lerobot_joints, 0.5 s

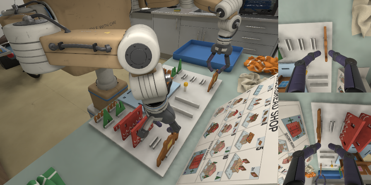R joints 93 19 -94 55 -77 19 -52, 501 -171 139, -1 34 -94, -100 0 1, 19, tips 0 -18 146, 0 18 146. L joints 99 18 -122 44 -73 26 -62, 519 330 112, 0 0 -100, 100 0 0, 20, tips 0 19 146, 0 -18 146. Torso joints 515. Base. Camera 654 -454 528, -52 60 -61, 78 62 -7
{"right_j1.pos": 92.8, "right_j2.pos": 19.3, "right_j3.pos": -93.6, "right_j4.pos": 55.3, "right_j5.pos": -76.6, "right_j6.pos": 19.3, "right_j7.pos": -51.7, "right_grip.pos": 15, "right_thumb_x.pos": 0.0, "right_thumb_y.pos": -18.3, "right_thumb_z.pos": 145.6, "right_index_x.pos": 0.0, "right_index_y.pos": 17.6, "right_index_z.pos": 146.2, "left_j1.pos": 98.6, "left_j2.pos": 18.0, "left_j3.pos": -122.3, "left_j4.pos": 44.0, "left_j5.pos": -73.2, "left_j6.pos": 26.5, "left_j7.pos": -62.2, "left_grip.pos": 16, "left_thumb_x.pos": 0.0, "left_thumb_y.pos": 18.8, "left_thumb_z.pos": 145.9, "left_index_x.pos": 0.0, "left_index_y.pos": -17.8, "left_index_z.pos": 146.4, "t1.pos": 515.1, "forward.pos": 0.0, "left.pos": 0.0, "turn_left.pos": 0.0}

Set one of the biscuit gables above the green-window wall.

{"right_j1.pos": 91.5, "right_j2.pos": 11.6, "right_j3.pos": -103.3, "right_j4.pos": 40.1, "right_j5.pos": -70.8, "right_j6.pos": 27.2, "right_j7.pos": -57.3, "right_grip.pos": 16, "right_thumb_x.pos": 0.0, "right_thumb_y.pos": -18.7, "right_thumb_z.pos": 145.6, "right_index_x.pos": 0.0, "right_index_y.pos": 18.0, "right_index_z.pos": 146.3, "left_j1.pos": 95.8, "left_j2.pos": 16.4, "left_j3.pos": -123.6, "left_j4.pos": 40.7, "left_j5.pos": -70.9, "left_j6.pos": 27.0, "left_j7.pos": -62.6, "left_grip.pos": 16, "left_thumb_x.pos": 0.0, "left_thumb_y.pos": 18.7, "left_thumb_z.pos": 146.1, "left_index_x.pos": 0.0, "left_index_y.pos": -17.6, "left_index_z.pos": 146.1, "t1.pos": 512.8, "forward.pos": 0.0, "left.pos": -0.1, "turn_left.pos": 0.0}
